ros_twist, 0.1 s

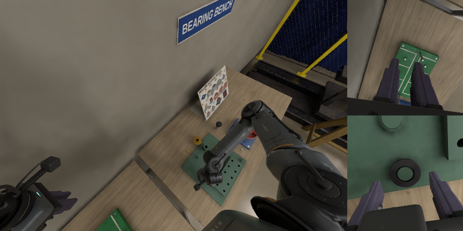R 140 -217 932, 0 0 -100, -98 -20 0, 70. L 358 240 1352, 0 0 -100, -91 -42 0, 21. Base. Head -34 59. Camera 216 -38 1767, 42 -29 -86, -57 -82 0

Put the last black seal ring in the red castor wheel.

right_twist: {linear: {x: 0.002, y: 0.000, z: -0.070}, angular: {x: 0.04, y: 0.03, z: -0.07}}
right_gripper: {position: 0.070}
left_twist: {linear: {x: 0.000, y: 0.000, z: 0.000}, angular: {x: 0.00, y: 0.00, z: 0.00}}
left_gripper: {position: 0.021}
cmd_vel: {linear: {x: 0.000, y: 0.000}, angular: {z: 0.00}}
head: {pan: 0.00, tilt: 0.00}
